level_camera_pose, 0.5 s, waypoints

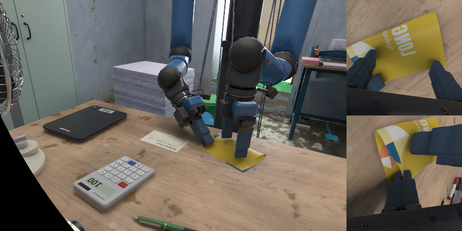R 104 307 552, 49 63 -60, 39 -78 -49, 2. L 166 288 514, 0 100 0, 13 0 -99, 88. Camera 325, 1 39 92, 100 -3 0
R526577388549563440539422451002 L541572378500600500513500401088

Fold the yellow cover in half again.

R526578388549564440540423450000 L541579378500600500511500401088
